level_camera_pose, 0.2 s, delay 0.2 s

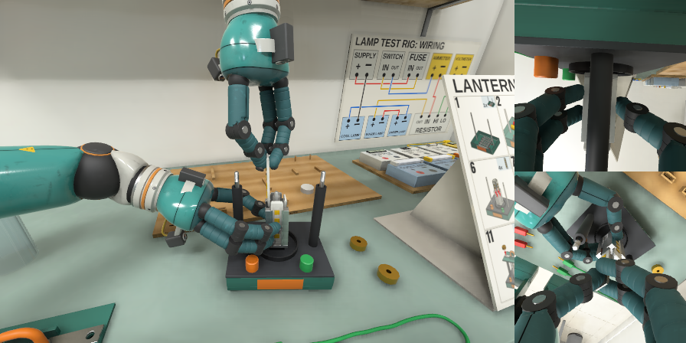R 7 89 243, 8 98 -16, 65 7 76, 0, tips 0 -4 145, 12 4 145, -12 5 145. L 13 189 241, 94 34 0, 0 0 100, 25, tips 0 21 145, 12 -22 147, -12 -21 147. Base. Head -16 24. Camera 1078, 0 41 91, 100 0 0
R502522311508598484565507576000t500500500i500500500m500500500 L503547310594534500500500600025t500500500i500500500m500500500 B500500500 E500500

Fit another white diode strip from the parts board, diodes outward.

R502524311509598484565507576000t500506497i500497499m500492497 L503547310594534499500500600011t500487496i500511497m500510497
